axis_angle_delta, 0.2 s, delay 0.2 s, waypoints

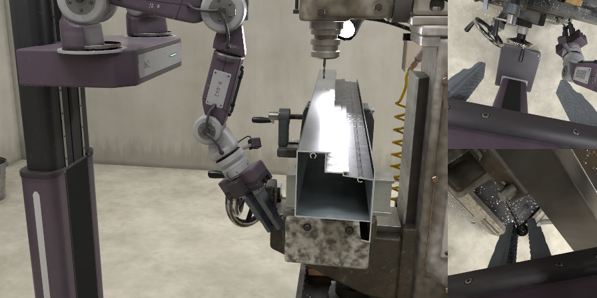R 458 -162 829, 56 0 -83, 75 -43 50, 18. L 344 23 1278, 0 0 -100, 0 -100 0, 110. Camera 581 -1287 1326, -20 94 -27, 98 20 -1

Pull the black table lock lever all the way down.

right position: 0.1 0.5 -2.0; rotation: 0.58 -0.02 -0.82 11.9; gripper: 1.5
left position: 0.0 0.0 0.0
